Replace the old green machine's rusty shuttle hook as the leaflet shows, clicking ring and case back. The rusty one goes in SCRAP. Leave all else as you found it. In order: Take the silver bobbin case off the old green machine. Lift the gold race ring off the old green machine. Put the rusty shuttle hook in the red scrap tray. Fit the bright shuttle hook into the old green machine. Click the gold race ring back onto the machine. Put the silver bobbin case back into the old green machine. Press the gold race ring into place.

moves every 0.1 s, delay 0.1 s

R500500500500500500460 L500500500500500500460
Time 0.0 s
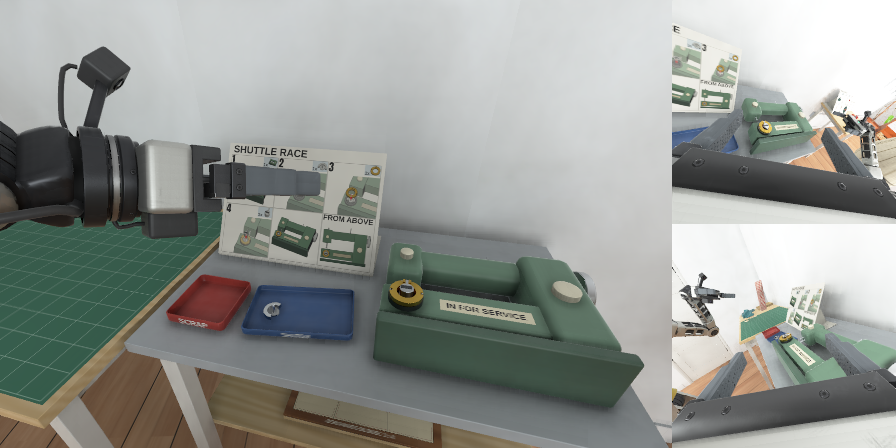C530 R604558315417507555555509583110e610584232 L485531324574529560567469432110e400572285

R494502503498502499460 L498505504498499502460
R486505507494506497460 L496511511495496506460
R478508511491510496469 L493517517492494510460
R474510513489512495500 L492521521489493512460
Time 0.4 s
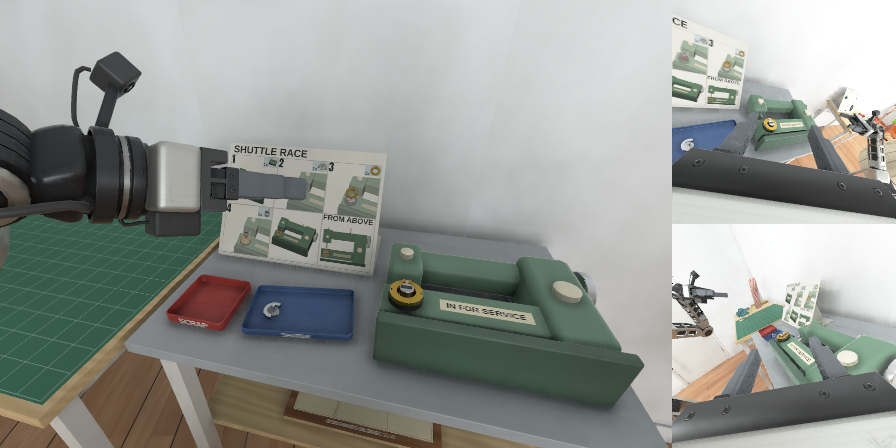C530 R600560317420512559560512579053e610585231 L484534327570536561571470436070e400571285

R471510514488513494500 L491524523488492513462
R471510514487513494500 L491524523489492513500
R471511514488513494500e502498497 L491524523489492513500
R470511514488513494500e503496503 L491523523489492513500
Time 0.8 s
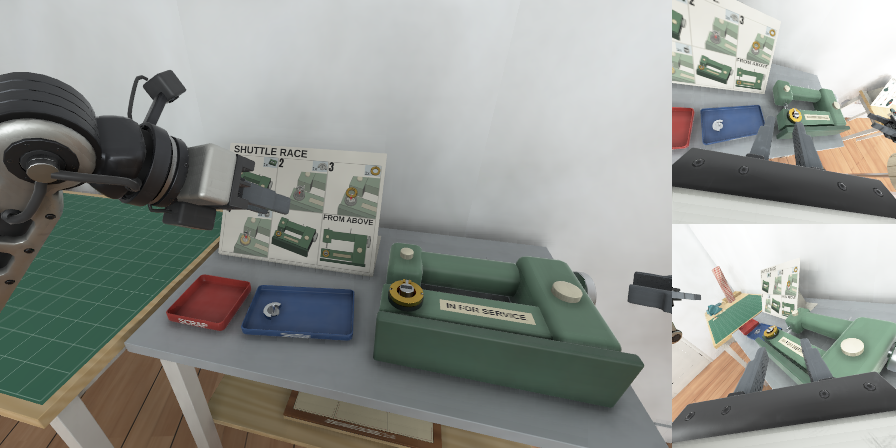C530 R588564323434530569575519563046e610586226 L481544337555558560583474450026e402565291

R470510515487513494500e505493509 L491523523489492513500
R471510515487513494500e505491516 L491524522489492513500
R471511514488513494500e501493523 L491524523488491513500
R471511514488513494500e496495530 L491524523488492513500e512485513
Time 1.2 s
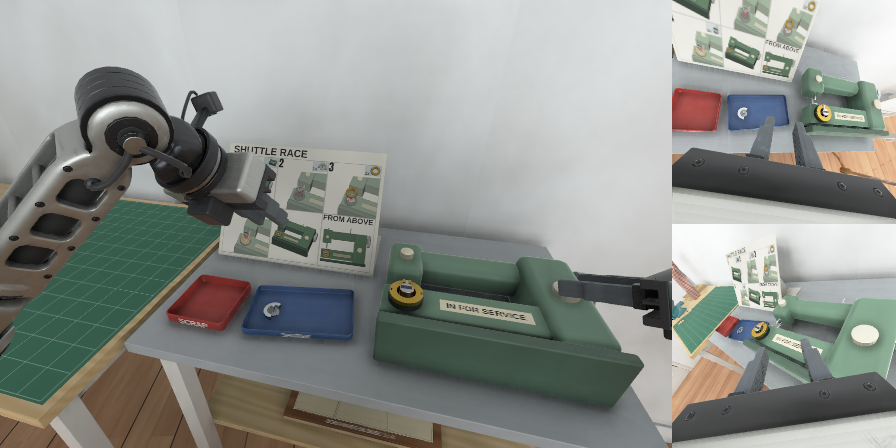C530 R575569329451549572587521544046e611583230 L477555346535576554592484464026e407561296

R471510514487513494500 L491523523489492513500e507479512
R471510515487514494500 L491523522490492513500e507478511
R471511515488514494500 L492520519491494510500
R471511515488513494500 L494514515494496506500
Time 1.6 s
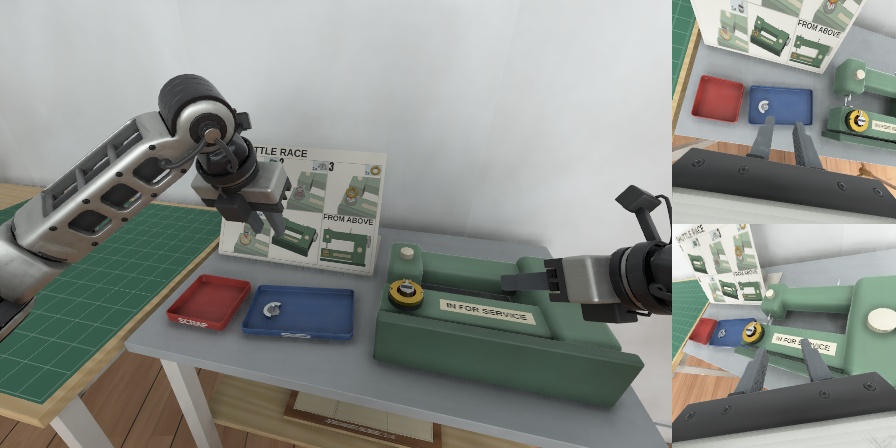C530 R563573336471566569596519522046e608581245 L473565356513589543597497476026e411554302

R471510514488513494500 L496509509498498503500
R470510514487513494500 L499504503500499501500
R470510514487513494500e473481542 L500501500
R470510514488513494500e476473539
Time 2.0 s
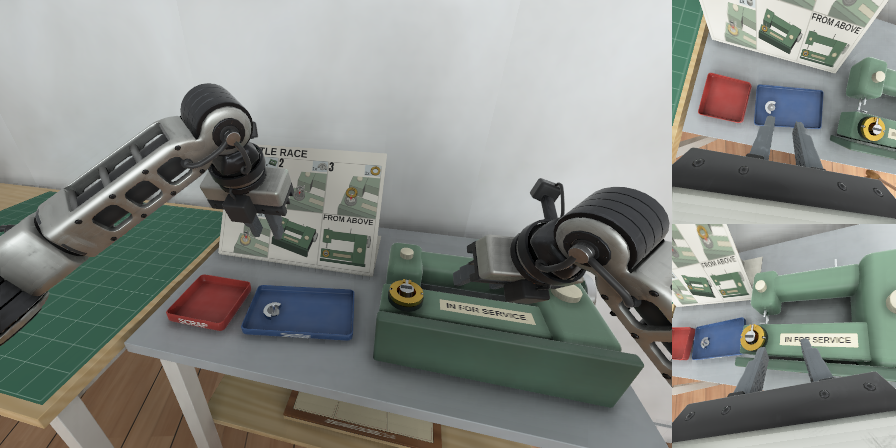C530 R550578342490580560599513501046e596579263 L472568359509591540598500479026e414553303

R471510514488513494500e475471536
R470510514488513494500e471469534
R475509512491510496500e476473526
R481506509495505498500e485480516
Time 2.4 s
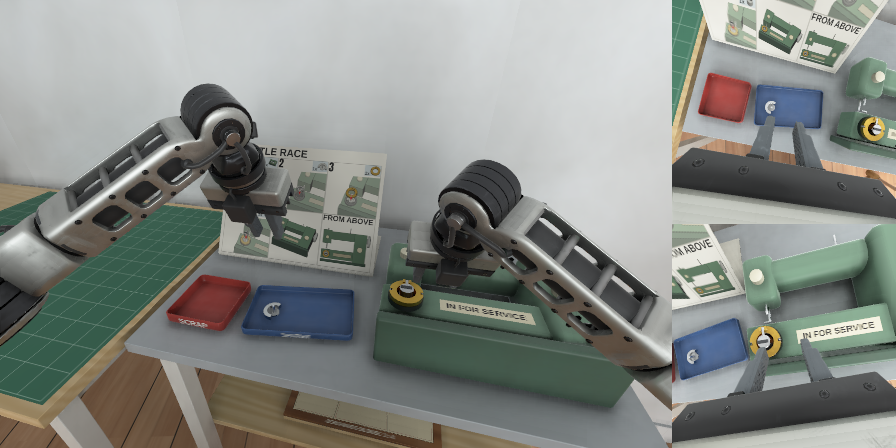C530 R538583348508589545598501480046e584567279 L472568359509591540598500479026e414553303

R489504505e493488508
R495501502499500500500
hold
hold
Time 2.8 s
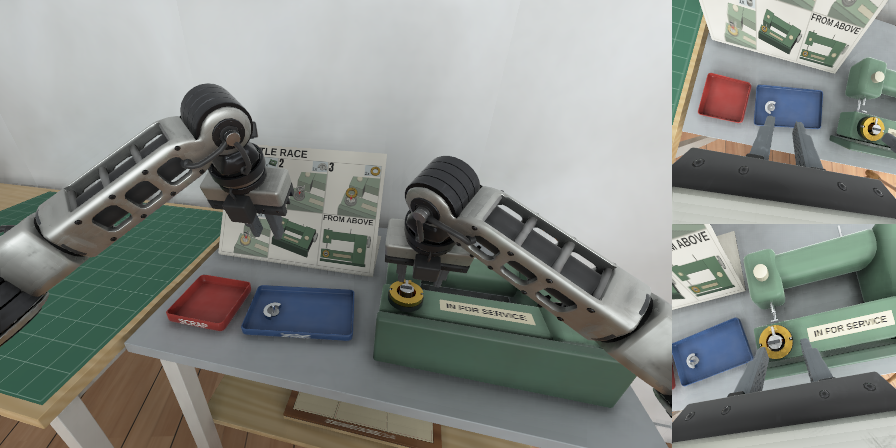C530 R534584350510590542597500477046e580561284 L472568359509591540598500479026e414553303

R497506507501500500492e499497502
R494513514e496494504
R493518514e494498503
R494519510500500501500
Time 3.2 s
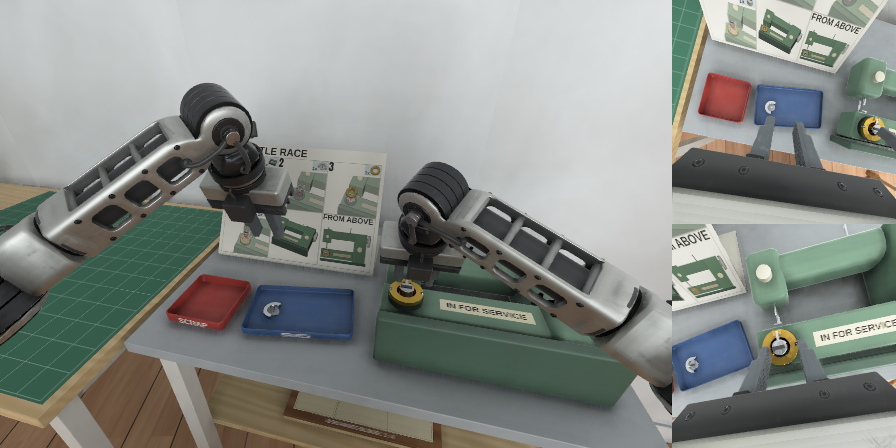C530 R532587353510590542597499477038e579559285 L472568359509591540598500479026e414553303

R497515505
R499508502
hold
R500501500
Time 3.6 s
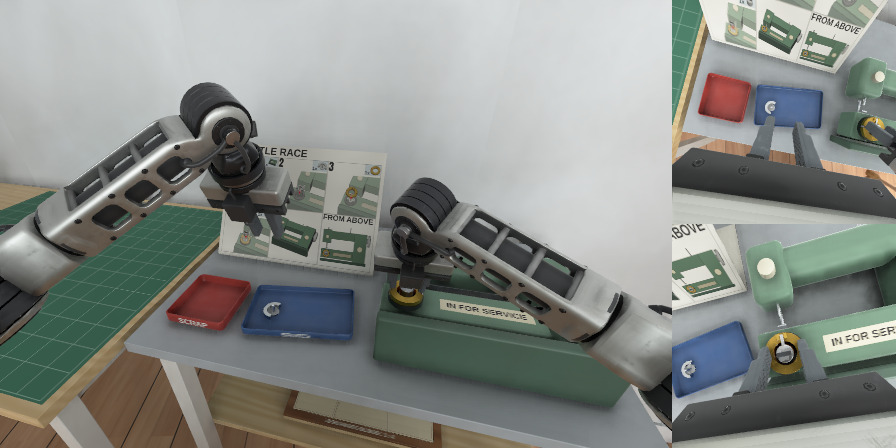C530 R531592355510590542597500477038e577560285 L472568359509591540598500479026e414553303

R500500500500500500462
hold
hold
hold
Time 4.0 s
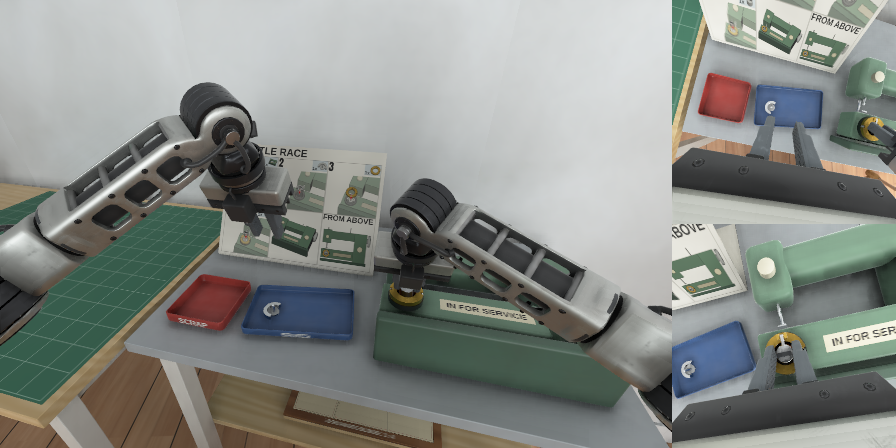C530 R531592355510590542597500477023e577560285 L472568359509591540598500479026e414553303

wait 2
R500497500
R500493500
R500485500
R503483499
R516485497
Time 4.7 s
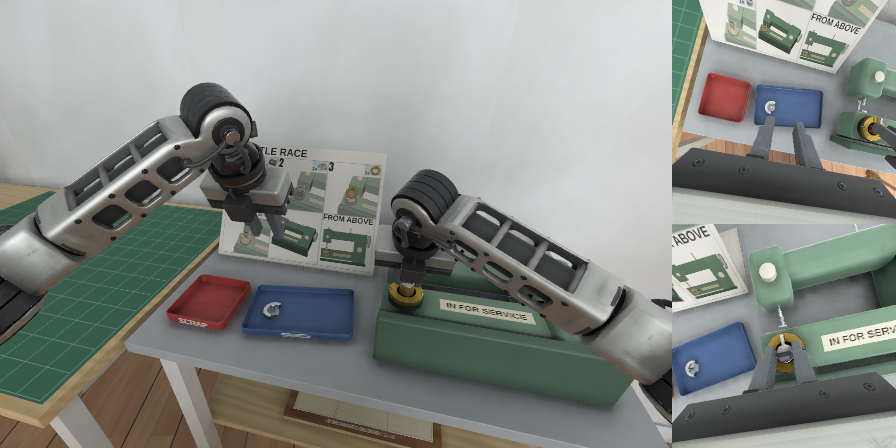C530 R531589355510590542597500477023e577559285 L472568359509591540598500479026e414553303

R531490493
R543497490
R545505489
R534513492500500500500
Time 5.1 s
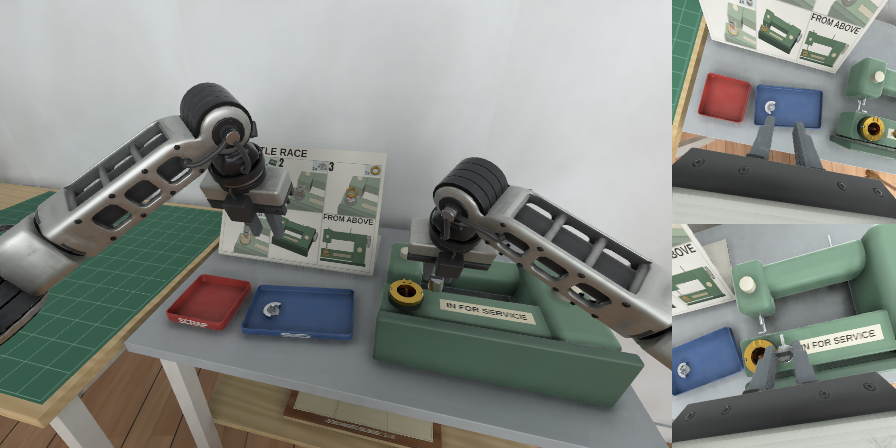C530 R545585352510590543597500477023e586558282 L472568359509591540598500479026e414553303

R520516496
R508511498
hold
hold
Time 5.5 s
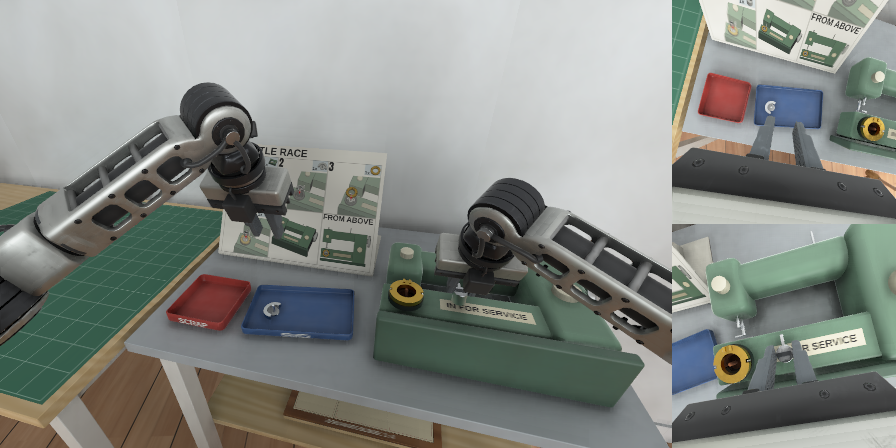C530 R552590350509590543597501477023e594561276 L472568359509591540598500479026e414553303

R500500500
R500501500
R500504500
R500508500
R500508500
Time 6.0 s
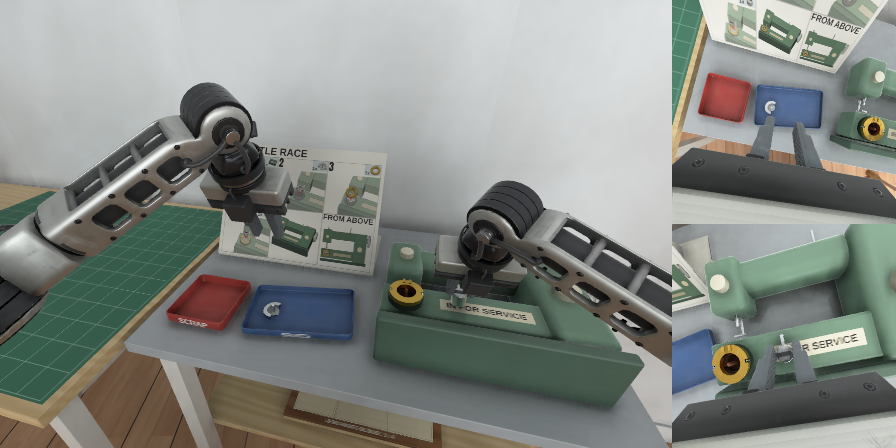C530 R552591350509590543597500477023e594561276 L472568359509591540598500479026e414553303

R500506500
R500503500
hold
hold
R500501500500500500515
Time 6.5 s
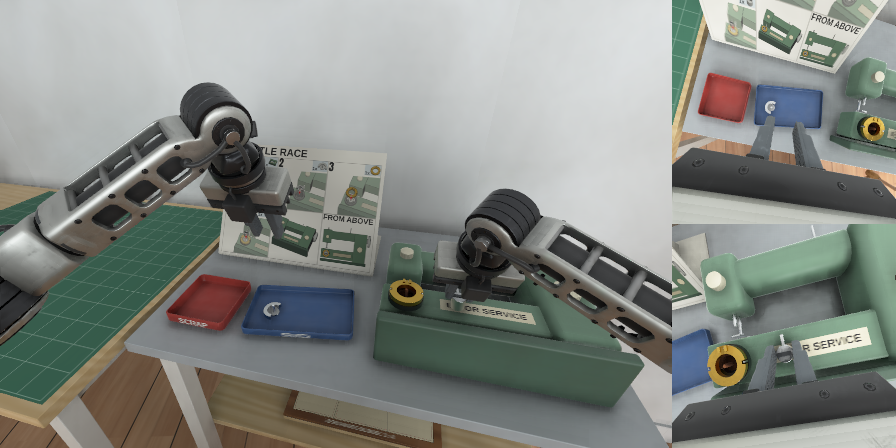C530 R552593350510590543597500477023e594562276 L472568359509591540598500479026e414553303

R500501500500500500509
hold
hold
R499494500500499500506
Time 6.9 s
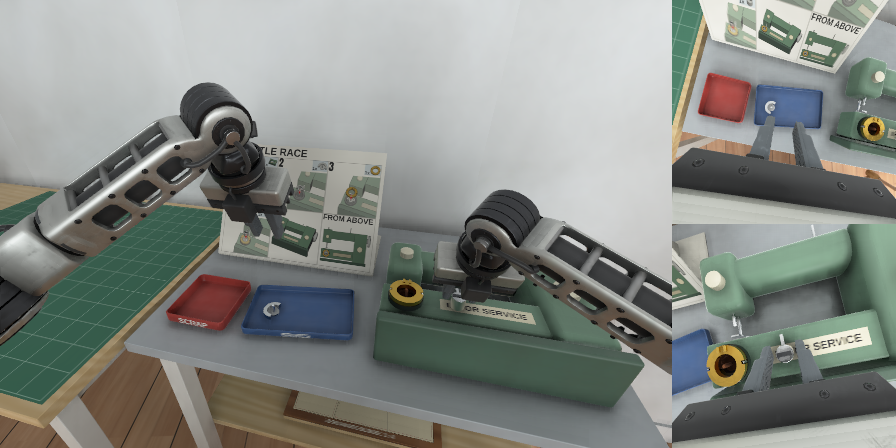C530 R552594350510590543597500477032e594562276 L472568359509591540598500479026e414553303

R498484500500496500500
R488479502500491500500
R473482504500486500500
R462491505500483500534
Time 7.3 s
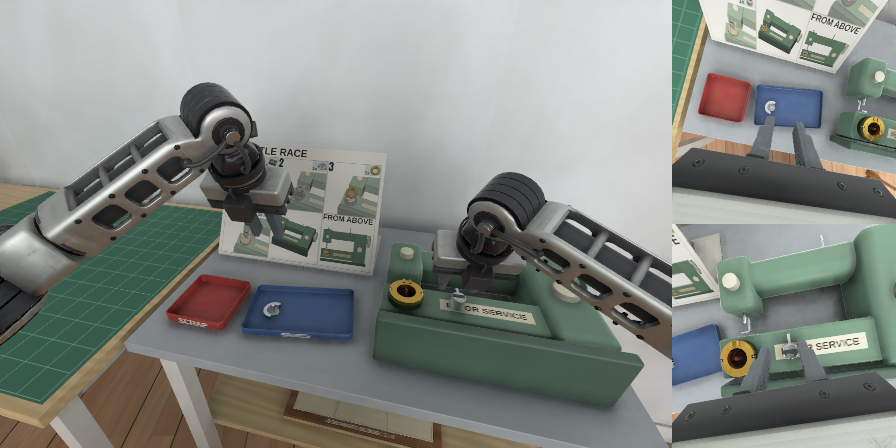C530 R549588351506590543599500486038e594560277 L472567359509591540598500479026e413553303

R459499505500483500500
R465503504500485500500
R474503503500489500500
R485501502500494500500
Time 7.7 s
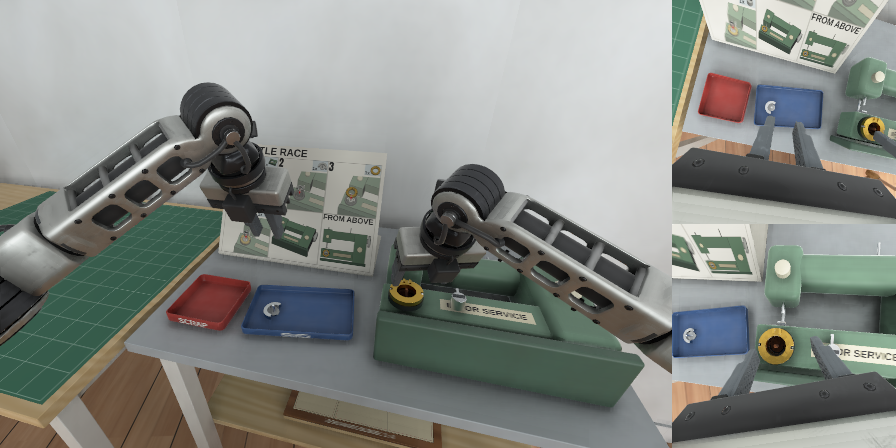C530 R533587353496590543600500509072e587558282 L472568359509591540598500479026e414553303

hold
R499500500
hold
hold
R500506503
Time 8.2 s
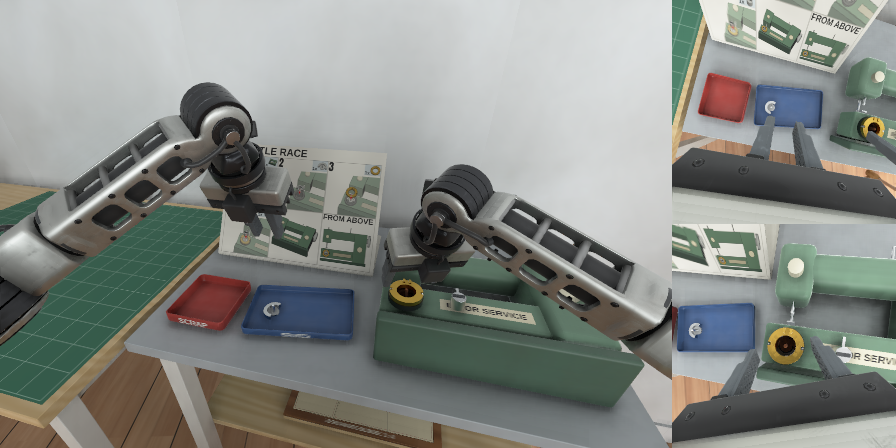C530 R530587353494590543599500513072e585558283 L472568359509591540598500479026e414553303

R500512506
R499516506
R499515504
R499511501
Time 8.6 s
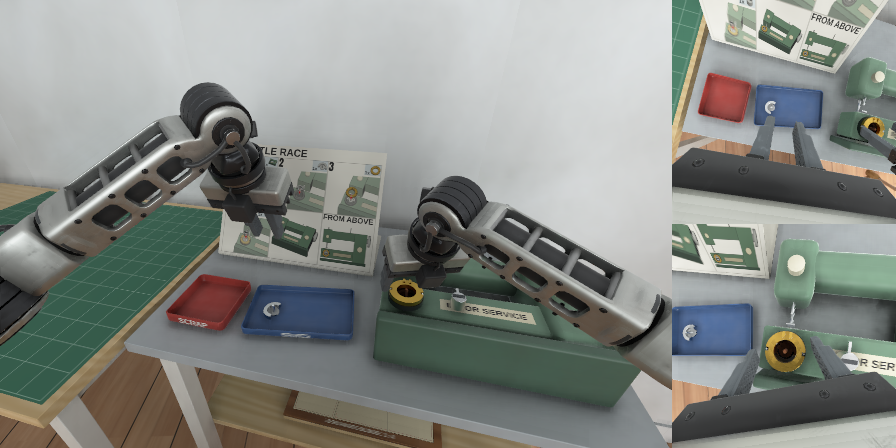C530 R530592355494590543599500513072e584560282 L472568359509591540598500479026e414553303

R500507500
hold
hold
R500500500500500500460
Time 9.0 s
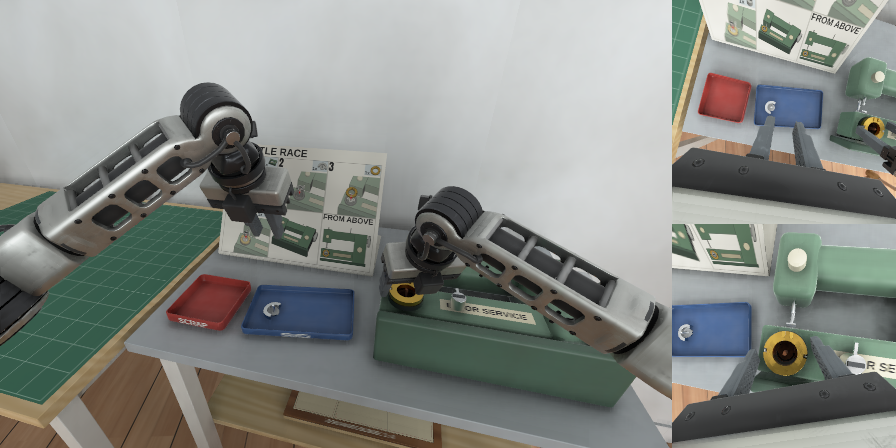C530 R530595355494590543599500513072e583561282 L472568359509591540598500479026e414553303

R500500500500500500460
R500500500500500500460
R500500500500500500490
R500500500500500500490
R500500500500500500490
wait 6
R500497500
R500494500 L502501500500501500500
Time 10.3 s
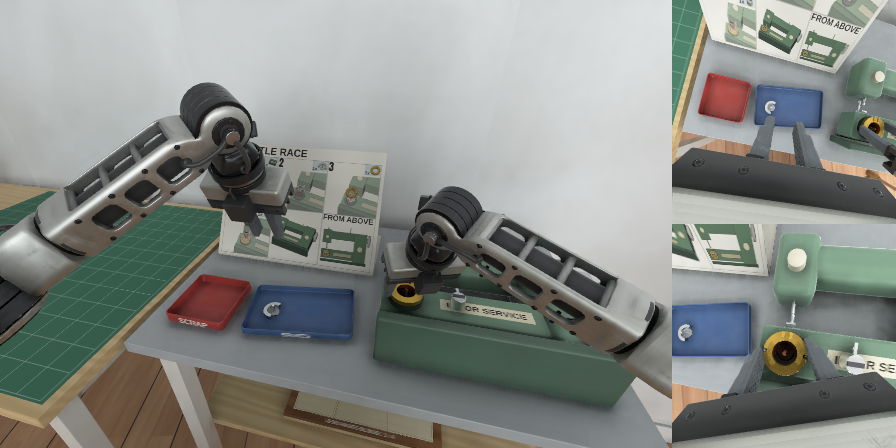C530 R530595355495590543599500513056e584561282 L472568359509591540598500479026e414553303

R500489500 L510503498500504500500
R501484499 L520507496500508500500
R509479497 L532512495500514500500
R519473495 L540515494501517499500
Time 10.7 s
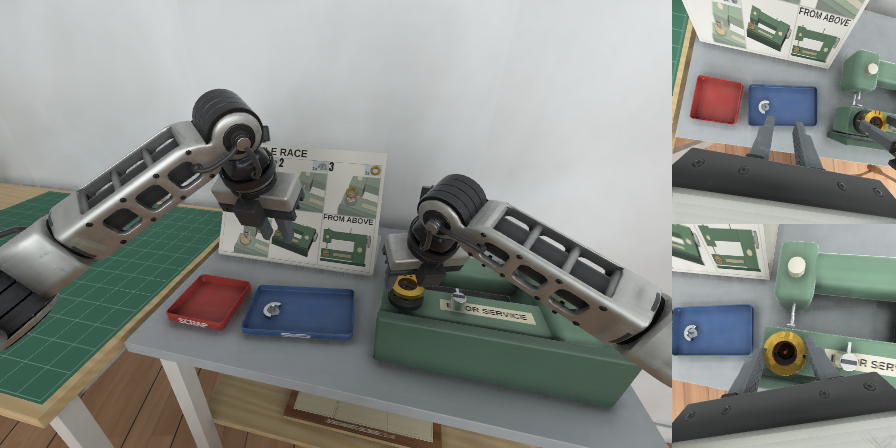C530 R531590355495590543599500513056e584559283 L477570358512591539596500471026e415553304

R534478490 L545515493501519499500
R546488486 L545515493501519499500
R553495485 L545516493501519500500
R553498485 L545516492501519499500
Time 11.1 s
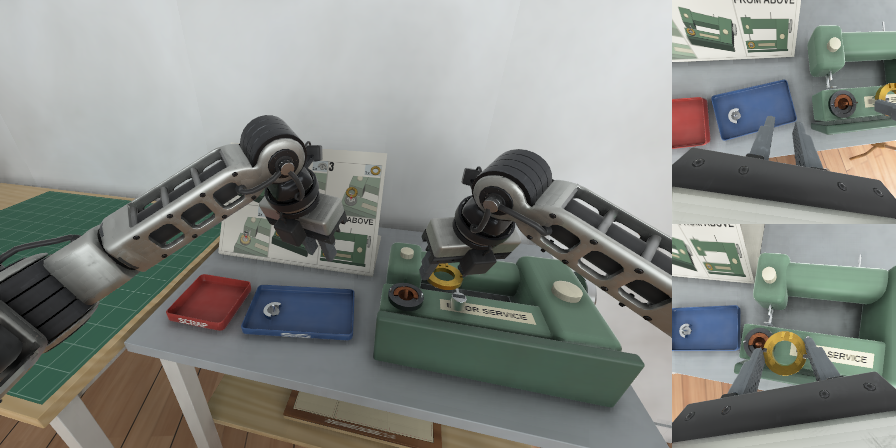C530 R546582350494590544599500513056e594556278 L496576355523591535584499446026e424556306

R552499484 L545516493501519499500
R549499485 L544516493501518499500
R538499489 L541514493501517499500
R525499493 L537513494501515499500
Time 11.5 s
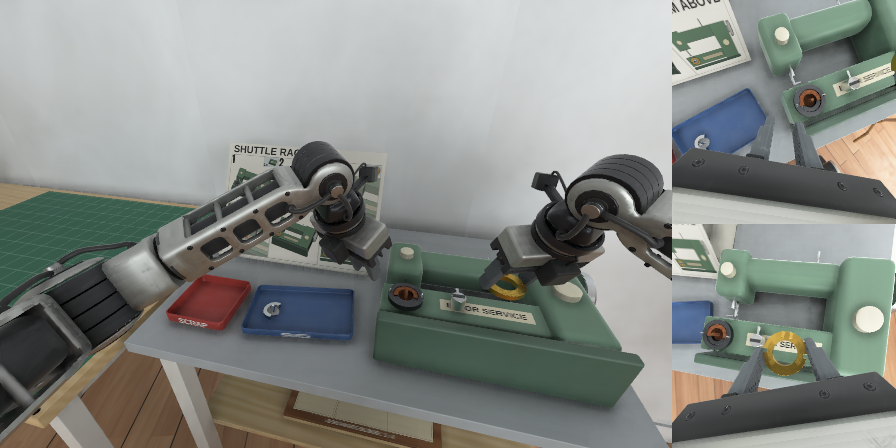C530 R568581344494590543599500513056e608556266 L515583352533590529566500425026e434559308

R512500496 L527510496500511499500
L518506497500506500500
R500500500 L509503498
hold
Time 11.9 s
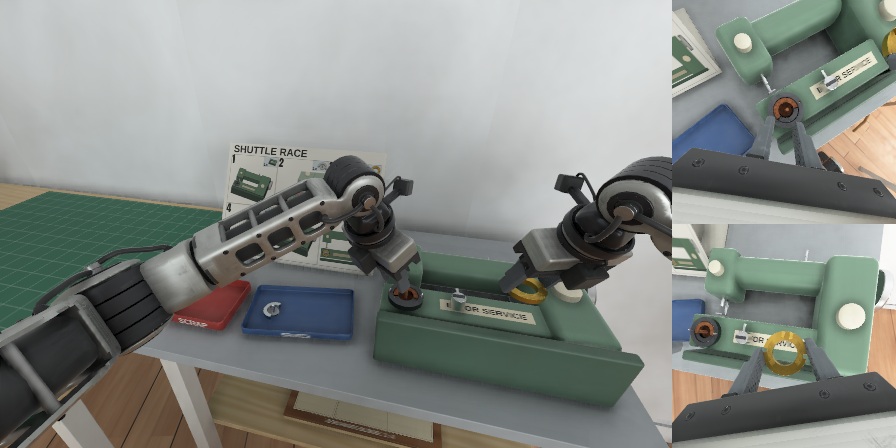C530 R572581343494590543599500513056e612555262 L526587351537590524555500417026e443560309

hold
hold
L507503505500500499493
L514508509
L515514509
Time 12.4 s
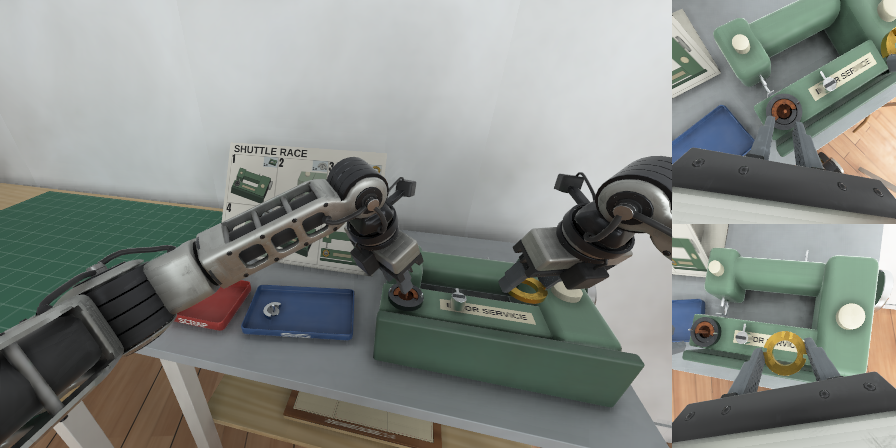C530 R572581343495590543599500513056e612555262 L527587351537590525556500417019e444560309

L510517507
L505514504
L502507502
L500503500
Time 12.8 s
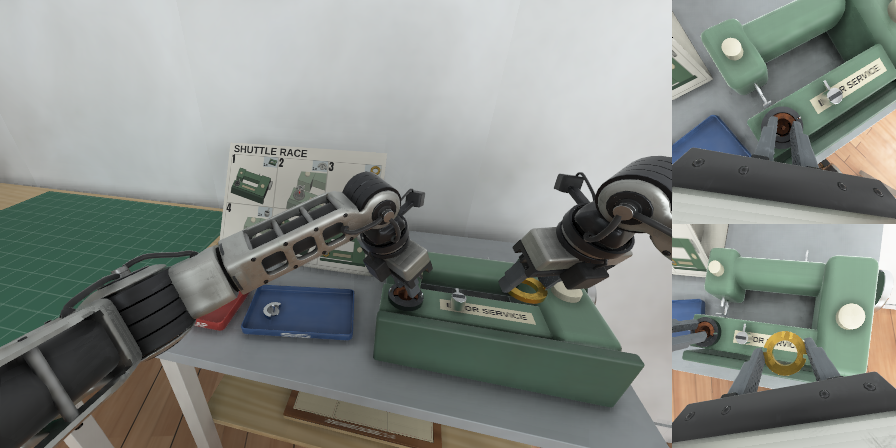C530 R572581343495590543599500513056e612555262 L532594354537590524556499417019e449561308

hold
hold
L500499500500500500481
hold
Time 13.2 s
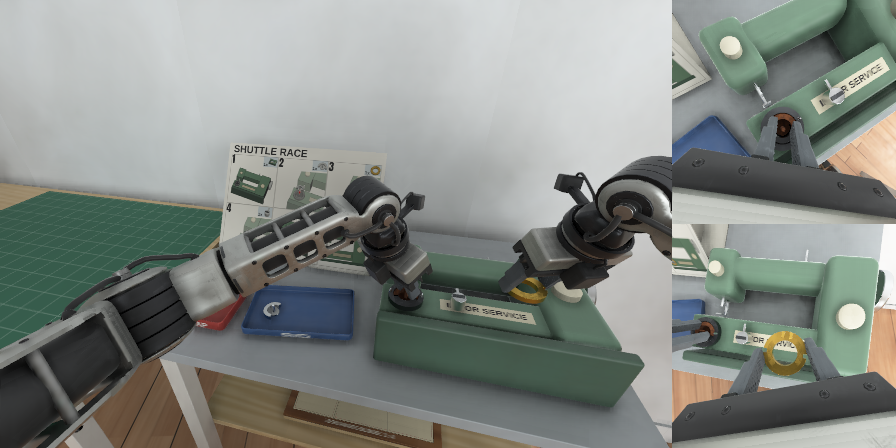C530 R572581343494590543599500513056e612555262 L532594354537589525556500417019e449561308

hold
hold
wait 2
L500497500
L499494500
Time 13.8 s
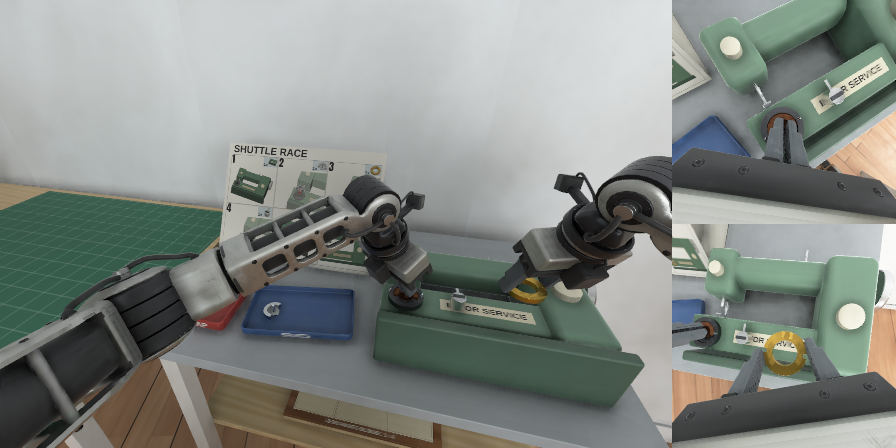C530 R572581343494590543599500513056e612555262 L532594354537589525556500417005e449561308

L499490500
L497487500
L487484499
L475484497
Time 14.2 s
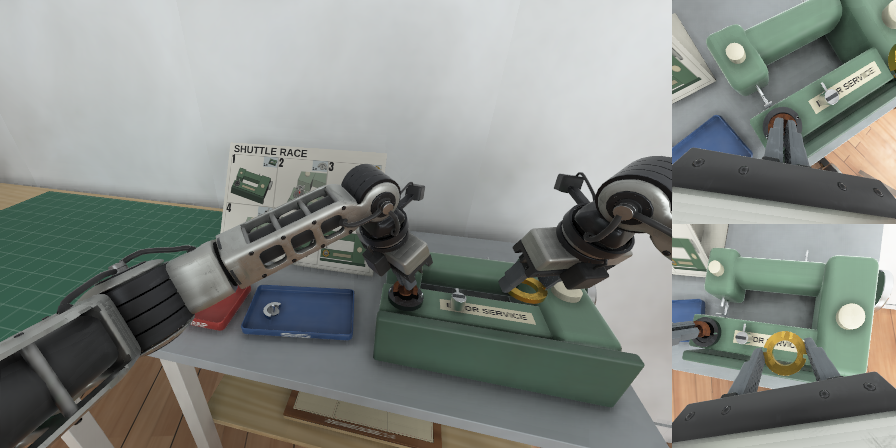C530 R572581343494590543599500513056e612555262 L530590354537589525555500417005e448560309

L469489496
L472496496
L484500497
hold
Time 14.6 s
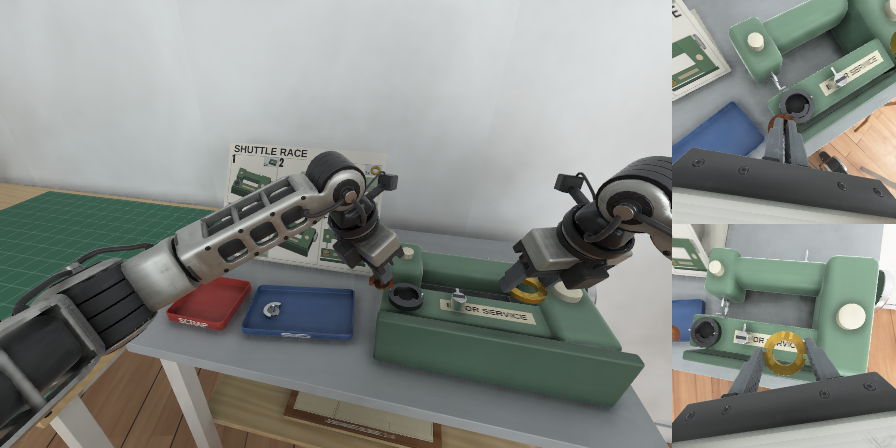C530 R572581343494590543599500513056e612555262 L519586353537589525556500417005e438559309

L500500500
hold
L497500501500499500500
L486500504500497500500e491504497
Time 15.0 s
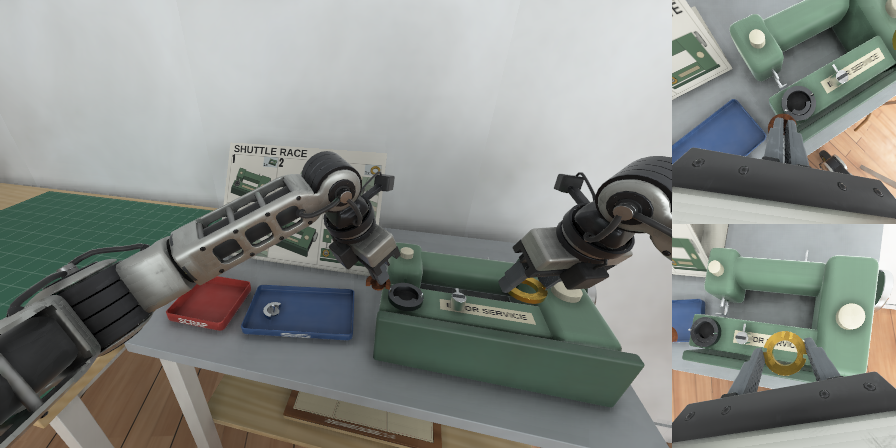C530 R572581343495590543599500513056e612555262 L518586353537589524556500417005e437559308

Re499502500 L471502508500494500500
L457504512500492500500
L449507514500490500500
L445508515500489500500
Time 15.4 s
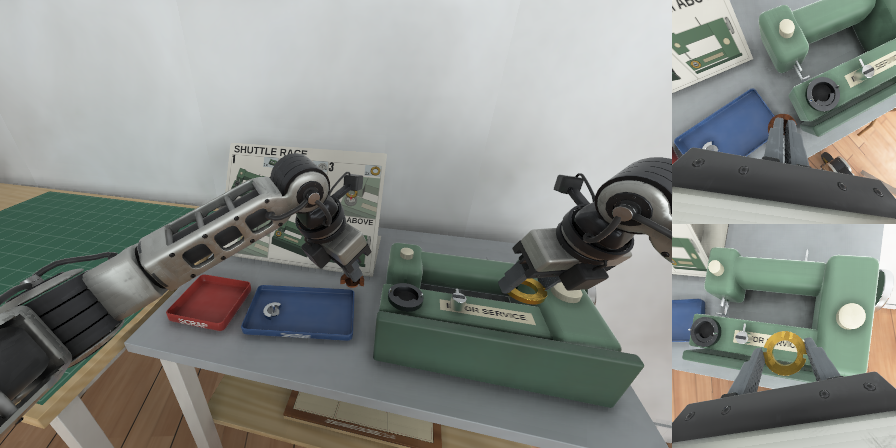C530 R572581343494590543599500513056e612556262 L505587357535589528563500423005e429561306

L445510514500489500500
L445510515500489500500
L445511515500489500500
L445511515500489500500
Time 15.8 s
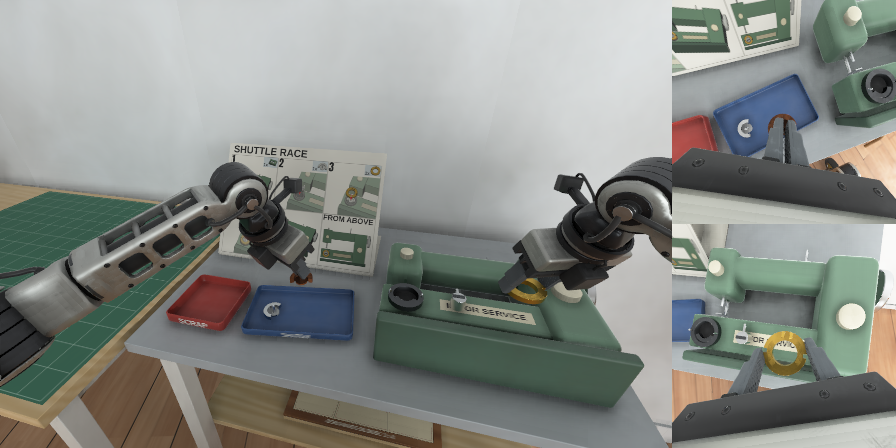C530 R572581343494590543599500513056e612556262 L481591363530589533575499434005e414562300

L445511515500489501500
L445510515500489501500
L445511514500489500500
L445513515500489500500
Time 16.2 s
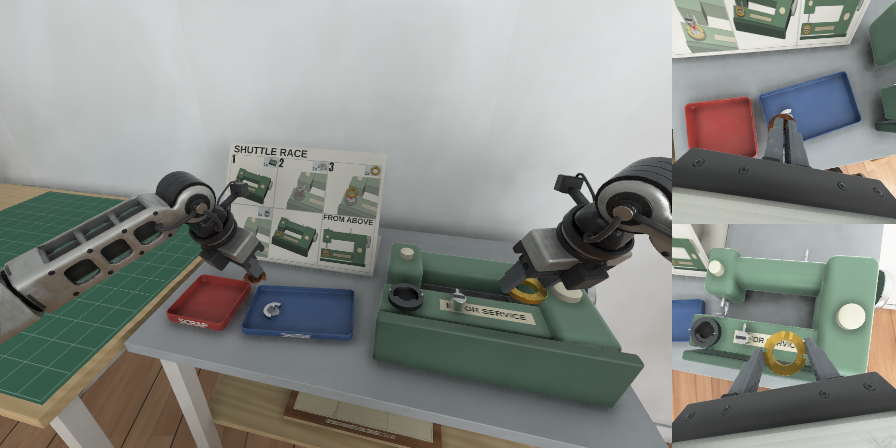C530 R572581343494590543599500513056e612556262 L458596369524590538585500447005e402561293

L447516515500489500500
L453521513500490500500
L461525510500491500500
L471523507501492501500
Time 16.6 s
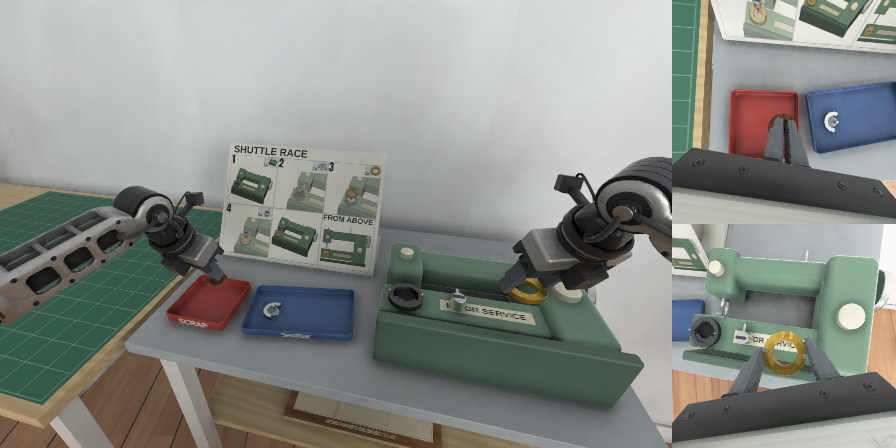C530 R572581343494590543599500513056e612556262 L436604375518590541592499460005e396561288

L482518505501494501500
L492510502
hold
L500500500
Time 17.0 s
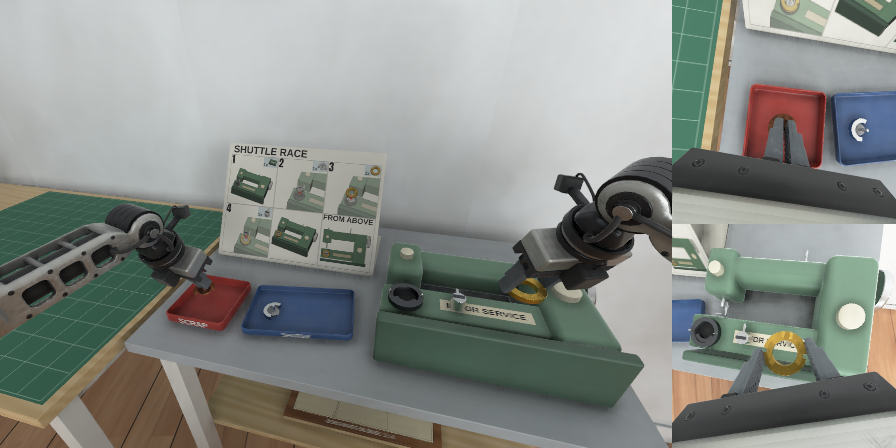C530 R572581343495590543599500513056e612556262 L430610376515589542594500467005e395563286

hold
L500501500
L500507500
L500513500499500499500
L501517500
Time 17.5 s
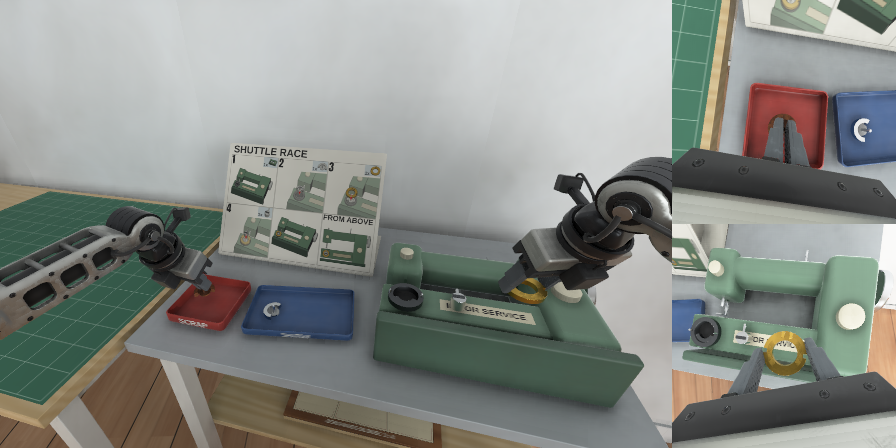C530 R572581343494590543599500513056e612556262 L430612376515589542594500467005e395563286

L500517500
L500513500
L500507500500500500514
L500503499500500500510
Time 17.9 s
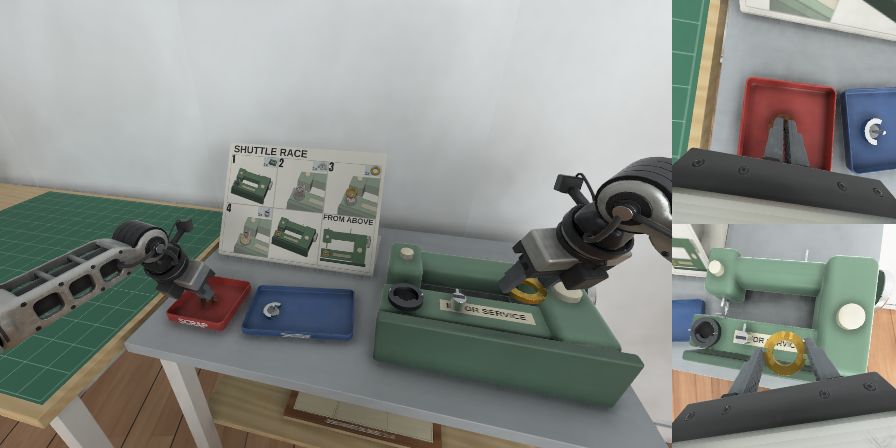C530 R572581343494590543599500513056e612556262 L430618376516590542594499467005e397565286

hold
L500500500
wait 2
L500488500500499500500
L503477499500497500500
